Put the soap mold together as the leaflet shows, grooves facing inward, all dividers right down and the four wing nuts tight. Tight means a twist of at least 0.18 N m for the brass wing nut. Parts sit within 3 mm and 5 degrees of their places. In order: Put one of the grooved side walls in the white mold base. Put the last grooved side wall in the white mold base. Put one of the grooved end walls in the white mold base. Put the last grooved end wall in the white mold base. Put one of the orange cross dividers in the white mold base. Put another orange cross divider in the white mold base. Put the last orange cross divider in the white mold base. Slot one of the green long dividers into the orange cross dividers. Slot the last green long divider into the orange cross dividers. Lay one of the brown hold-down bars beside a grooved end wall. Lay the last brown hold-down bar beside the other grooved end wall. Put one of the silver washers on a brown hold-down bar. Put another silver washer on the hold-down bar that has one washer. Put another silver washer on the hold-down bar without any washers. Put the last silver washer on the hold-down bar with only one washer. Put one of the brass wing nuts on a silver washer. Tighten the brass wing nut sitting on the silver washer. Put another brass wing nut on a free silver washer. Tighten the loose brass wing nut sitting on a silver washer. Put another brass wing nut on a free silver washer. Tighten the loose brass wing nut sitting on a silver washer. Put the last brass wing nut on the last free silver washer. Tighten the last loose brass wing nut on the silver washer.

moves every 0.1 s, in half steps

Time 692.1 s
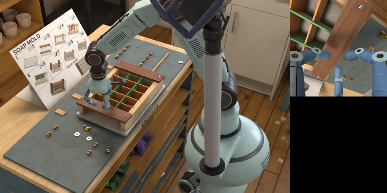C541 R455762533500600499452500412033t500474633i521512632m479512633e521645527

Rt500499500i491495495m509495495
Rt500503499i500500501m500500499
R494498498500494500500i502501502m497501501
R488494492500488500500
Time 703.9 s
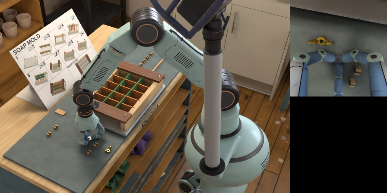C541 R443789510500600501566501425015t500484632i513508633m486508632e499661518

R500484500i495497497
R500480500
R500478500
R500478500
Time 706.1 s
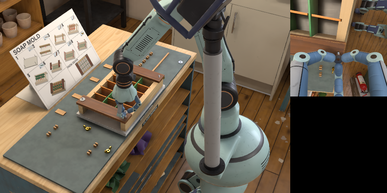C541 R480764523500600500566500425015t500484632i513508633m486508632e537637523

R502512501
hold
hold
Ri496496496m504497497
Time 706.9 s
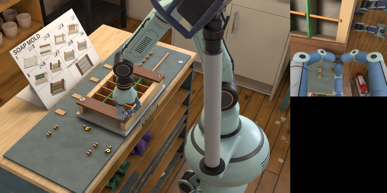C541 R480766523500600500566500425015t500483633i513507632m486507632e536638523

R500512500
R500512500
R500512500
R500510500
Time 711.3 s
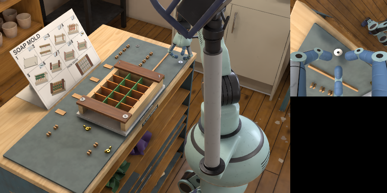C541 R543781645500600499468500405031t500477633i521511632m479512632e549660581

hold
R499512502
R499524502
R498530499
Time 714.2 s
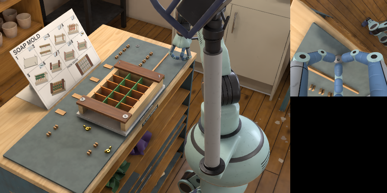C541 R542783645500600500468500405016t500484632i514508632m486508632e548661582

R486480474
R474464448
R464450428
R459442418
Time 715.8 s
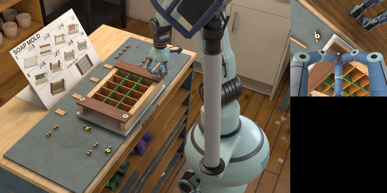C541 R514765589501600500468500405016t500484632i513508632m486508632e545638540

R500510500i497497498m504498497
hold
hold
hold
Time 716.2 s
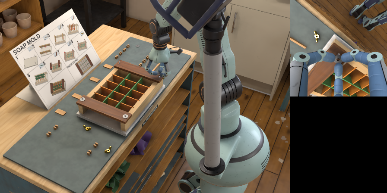C541 R514765589500600500468500405016t500483632i514507632m486508632e544638541

R500504500
R500510500
R500514500
R500512500
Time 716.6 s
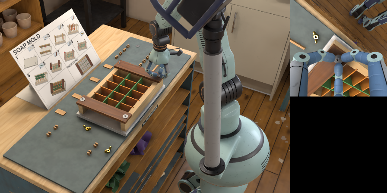C541 R514768589500600499468500405016t500484632i514507632m487508632e543639542

R500510500
R500510500
hold
R500502500
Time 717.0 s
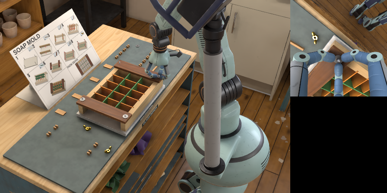C541 R514769589500600499468500405016t500484632i514507632m487508632e542639543

hold
hold
Rt500501499i498499499m502499499
Rt500501500i499500500m501500500
Rt500498500i502501500m498501500
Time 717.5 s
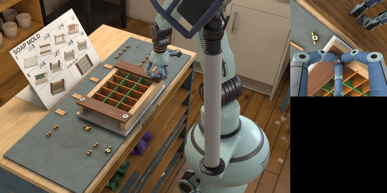C541 R514769589500600500468500405016t500483632i514507633m486508632e542639543

Rt500495500i504502500m496502500
Rt500493500i507504500m494504500
hold
hold
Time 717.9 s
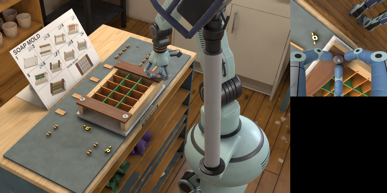C541 R514769589500600500468500405029t500477632i520511632m481511632e542639543

Ri501501500
R500490500m499500500
R500470500
R500444500
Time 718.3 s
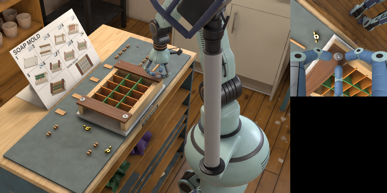C541 R514765589500600500468500405031t500476632i520511633m480511632e544638541

R500416500
R501418498
R500448500
R499482502
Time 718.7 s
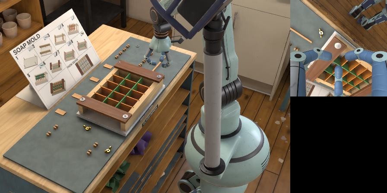C541 R514751589500600500468500405031t500476632i520511633m480511632e550635532

R497502501
R500508500
R501506498
hold
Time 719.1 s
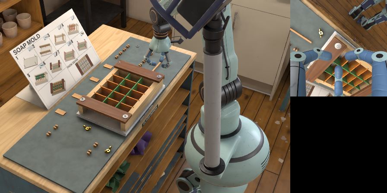C541 R514752589500600500468500405031t500476632i520511633m480511632e550635532

hold
hold
B500498500
B500493500
B500485500
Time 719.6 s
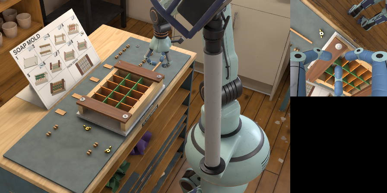C541 R514752590500600500468500405031t500476632i520511633m480511632e550635533

B500478500
B500472499
B500469499
B500468500
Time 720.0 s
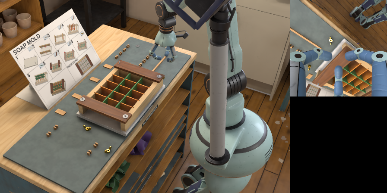C541 R521752601500600500468500405031t500476632i520511633m480511632e556635544

B500469500
B500473500
B500478500
B500485500
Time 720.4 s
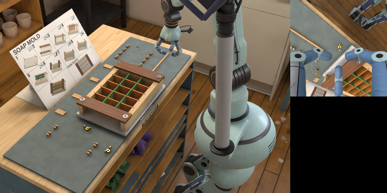C541 R526752611500600499468499405031t500476632i520511633m480511632e561635554

B500492500
hold
hold
hold
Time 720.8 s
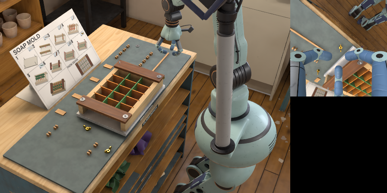C541 R526752612500600500468500405031t500476632i520511633m480511632e562635556

hold
hold
R490506516500496500500
R480516533500492500500
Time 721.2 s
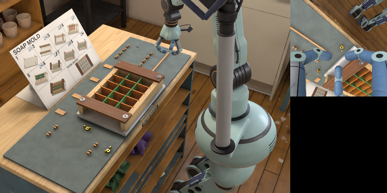C541 R525753614500600500470500405031t500476632i520511633m480511632e561635557

R464528561500486500500
R449536584500482500500
R443544596500480500500
R441546600502478501500
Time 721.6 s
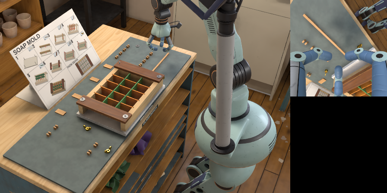C541 R514761633501600499483499401031t500476632i520511633m480511632e551643574

R441544602502476501500
R439544601502476501500
R438546603501478503500
R439546601503478503500
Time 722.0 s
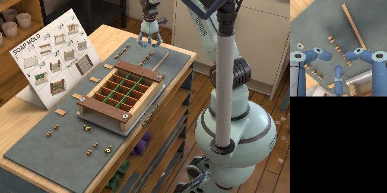C541 R501770655501600499501499400031t500476632i520511633m480511632e540659593

R441544602504478501500
R441544600502478501500
R449540586501480503500
R459530568503484503500
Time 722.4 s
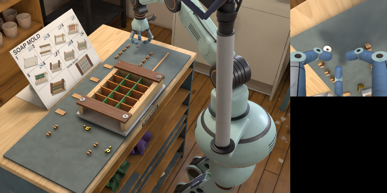C541 R490778673501600499515499401031t500476632i520511633m480511632e532681607

R474518544504490501500
R488510523
hold
hold
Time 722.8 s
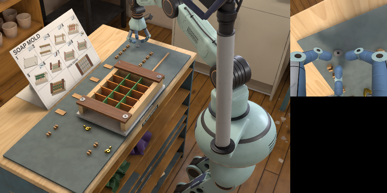C541 R487781680501600500519500402031t500476632i520511633m480511632e530690611

hold
R498510499499498502500
R496522499
R496530499
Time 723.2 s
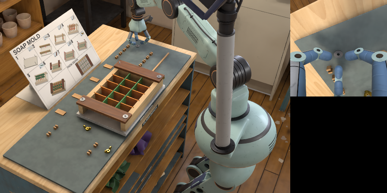C541 R486784680500600500520500402031t500476632i520511633m480511632e530690612

R498530499
R500522500
R500516500
hold
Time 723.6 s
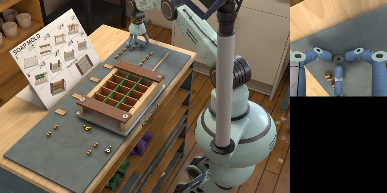C541 R486789680500600500520500402031t500476632i520511632m480511632e529693612

R500502500
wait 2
Rt500505500i496498500m504498500
hold
Rt500505500i496498500
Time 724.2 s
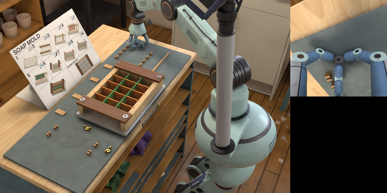C541 R486789680500600500520500402023t500481632i517510632m483510632e529693612

Rt500503500i496498500m504498500
Rt500503500i496498500m504498500
Rt500503500i496498500m504498500
Rt500504500i496498500m504498500
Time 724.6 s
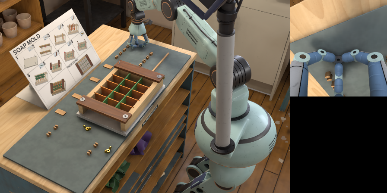C541 R486789680500600500520500402016t500484633i514508633m486508633e529693612

Rt500499500i499500500m500499500
R500502500t500501498i497498497m503498497
Rt500502497i495497496m505497496
Rt500503498i496498497
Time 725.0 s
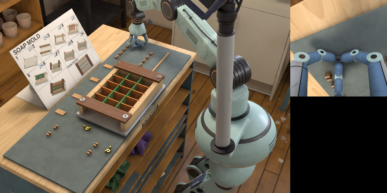C541 R486789680500600500520500402016t500483632i513507632m486507632e529693612

Rm504498498
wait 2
R500496500
R500490500
R500484500
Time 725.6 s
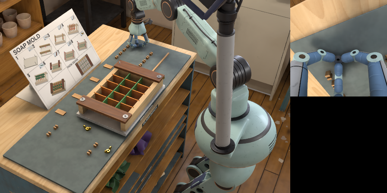C541 R486788680500600500520500402016t500483632i513508632m486508632e529693612

R500482500
R500478500
R500478500
R500484500
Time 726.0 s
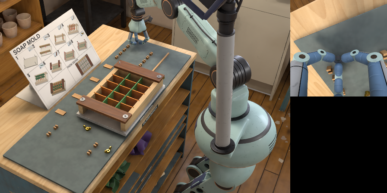C541 R486783680500600500520500402016t500483632i513508632m486508632e530690611

hold
hold
hold
R496492486i497497498m505498497
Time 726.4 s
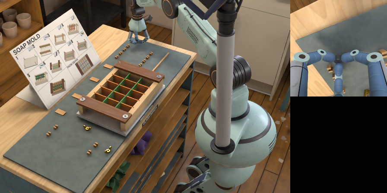C541 R486782679500600500520500402016t500483632i513508632m486508632e530690611

R490480467
R483462439
R479450416
R475444402
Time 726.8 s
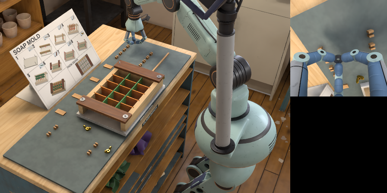C541 R482774665500600501520501402016t500483632i514507633m487508632e529678603

R471444396
R469444394
R471448395
R470452392
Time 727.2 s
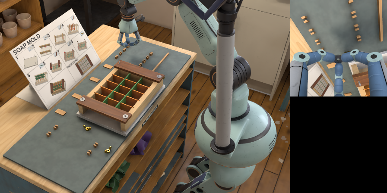C541 R476762642500600501520501402016t500483632i514507632m487508632e530662588

R470460392
R469472389
R469486394
R478510418
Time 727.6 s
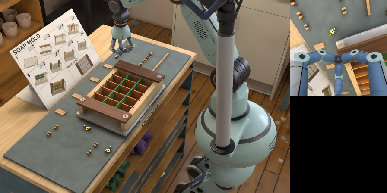C541 R469757619500600501520501402016t500483632i514507632m487508632e531654575

R485530446
R491536471m504496497
R497528490
R501518496
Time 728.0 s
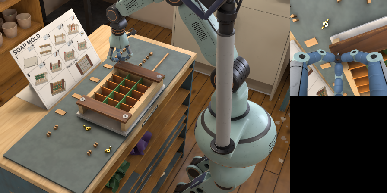C541 R468764613500600500520500402016t500483632i513507632m487508632e528655573

R500510500
hold
R500502500
hold
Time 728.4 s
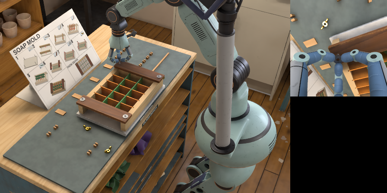C541 R468765613500600500520500402016t500483632i513507632m487508632e528655573

hold
R500504500
R498510499
R498512499
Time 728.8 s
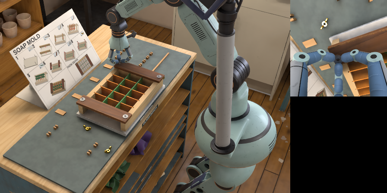C541 R468766613500600500520500402016t500483632i513507632m487508632e527655574

R500512500
R500512500
R499510502
R499506502
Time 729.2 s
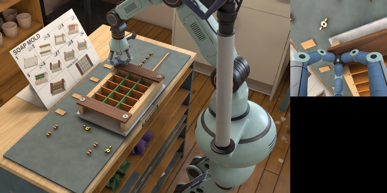C541 R467769613500600500520500402016t500483632i513507632m487508632e527657574

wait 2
Rt500502499i498499499m502498498
Rt500501500i500500501m501500500
Rt500498500i502501500m498501500
Rt500495500i504502500m496502500
Rt500493500i507504500m493504500
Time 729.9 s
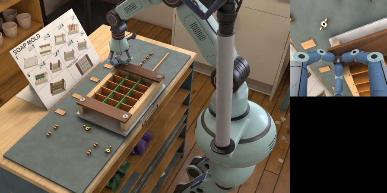C541 R468769613500600500520500402019t500481632i515508632m485508632e526657574

Rt500495500
Rt500498500
hold
R500490500
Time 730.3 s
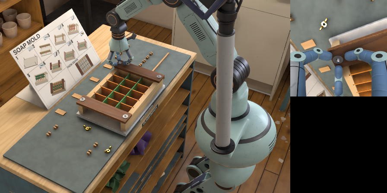C541 R467769613500600500520500402031t500476632i520511633m480511633e526657574

R500476500i500501500
R500464500
R500460500
R501472498
